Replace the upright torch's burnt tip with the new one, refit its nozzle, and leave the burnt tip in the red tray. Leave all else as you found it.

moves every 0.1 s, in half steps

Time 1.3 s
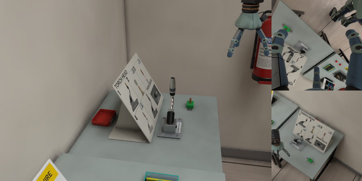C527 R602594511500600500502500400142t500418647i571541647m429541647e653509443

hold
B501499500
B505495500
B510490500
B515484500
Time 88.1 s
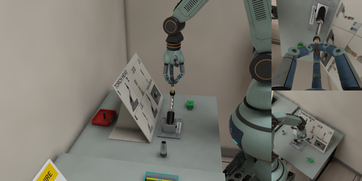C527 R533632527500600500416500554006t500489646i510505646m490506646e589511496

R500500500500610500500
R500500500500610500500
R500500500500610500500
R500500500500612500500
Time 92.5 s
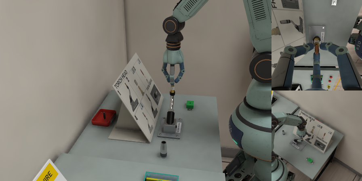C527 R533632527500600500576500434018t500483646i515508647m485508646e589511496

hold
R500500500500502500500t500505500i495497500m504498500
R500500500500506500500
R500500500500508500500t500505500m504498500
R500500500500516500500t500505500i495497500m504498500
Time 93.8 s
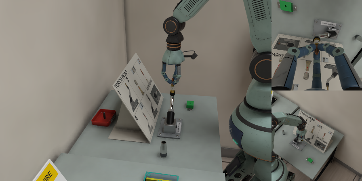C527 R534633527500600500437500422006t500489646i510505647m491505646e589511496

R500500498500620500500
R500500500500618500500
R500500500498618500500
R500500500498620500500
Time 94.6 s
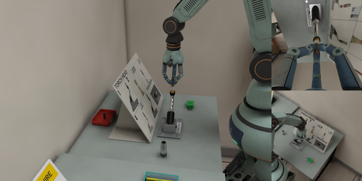C527 R533633527500600500439500579006t500489646i509505647m490505646e589511496

R498500498500620500500
R498500498500618500500
R500500500500618500500
R500500500500618500500
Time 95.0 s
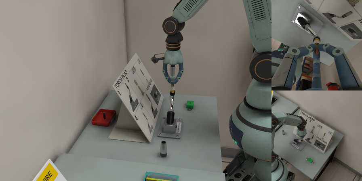C527 R533633527500600500524500597006t500489646i509506647m490505646e589511496

R500500498500618500500
R500500498500620500500
R500500498500620500500
R500500498500620500500
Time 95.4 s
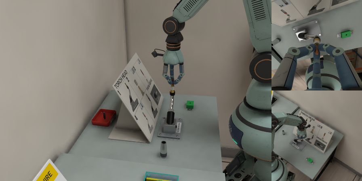C527 R533633527500600500591500542006t500490646i509506647m490506646e589511496

R500500498500620500500
R500500498500610500500t500506497i491494495m508495495
R500500498500562500500t500502499i497498499m503498499
R500500498500506500500t500499500i501501500m499501500
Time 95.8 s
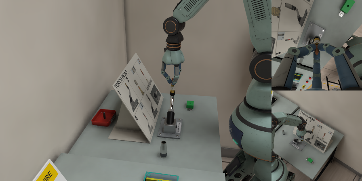C527 R533633527500600500596500471007t500489647i510505647m490506646e589511496

R500500498500446500500t500497500i502502500m497502500
R500500500500402500500t500495500i504503500m495503500
R500500500500384500500t500495500i505503499m495503500
R500500500500382500500m497502500
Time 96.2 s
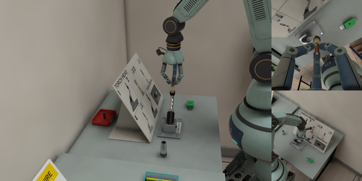C527 R533633527500600500595500531016t500484647i514508647m486508646e589511496

R500500500500380500500t500499500i502501499
R500502500500380500500
R500502500500382500500
R500500500500380500500
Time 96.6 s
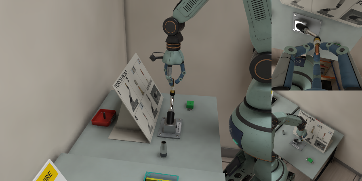C527 R533633526500600500535500594019t500483647i515509646m485509646e589511496

R500498500500380500500
R500500500500382500500
R500500500500382500500
R500500500500380500500
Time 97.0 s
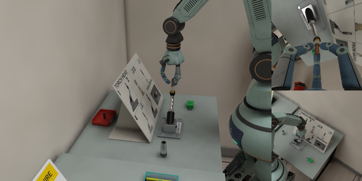C527 R533633526500600500449500586019t500483647i515509646m485509646e589511496

R500500500500382500500
R500500500500382500500
R500500500500382500500
R500500500500380500500
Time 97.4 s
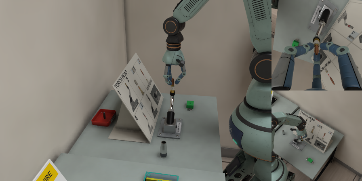C527 R533633526500600500401500513019t500483647i515509646m485509646e589511496

R500502502500380500500
R500500502500382500500
R498500500500382498500
R498500500500382500500
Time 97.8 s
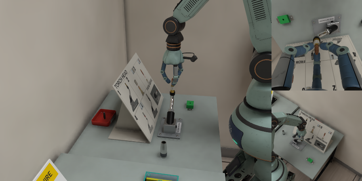C527 R533633527500600500428500431019t500483647i515509646m485509646e589511496

R500500500500380500500
R500500500500380500500
R500500500500380500500
R500500500500380500500
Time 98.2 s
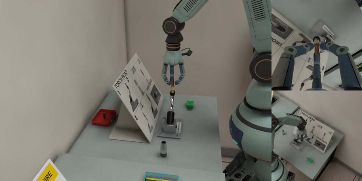C527 R533633527500600500510500401019t500483647i515509646m485509646e589511496

R500498500500382500500
R500498500500390500500
R500500500500432502500
R500500500500476502500
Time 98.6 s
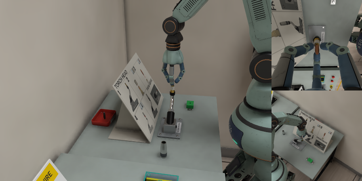C527 R533633527500600500574500433019t500483647i515509646m485509646e589511496

hold
hold
R502500500500504500500t500505500i497498500m504497500
R502500500500506500500
